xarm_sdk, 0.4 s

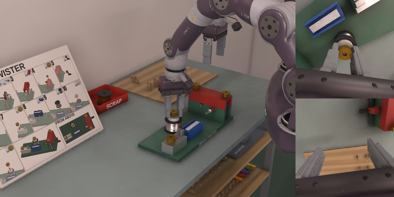R 345 -379 173, 0 0 -100, 34 94 0, 94. L 433 -81 78, 0 0 -100, 89 46 0, 29. Base. Camera 194 1313 790, 21 -88 -43, -97 -23 2
right.set_servo_cartesian([345.3, -379.2, 172.8, -180.0, 0.1, 159.9])
right.set_gripper_position(850)
left.set_servo_cartesian([432.8, -81.2, 78.4, -180.0, 0.3, 117.6])
left.set_gripper_position(259)
base.move(0.0, 0.0, 0.0)

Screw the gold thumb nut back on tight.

right.set_servo_cartesian([345.1, -379.0, 173.0, -180.0, 0.1, 159.9])
left.set_servo_cartesian([432.8, -81.8, 78.5, -179.9, 0.2, 80.4])
left.set_gripper_position(226)
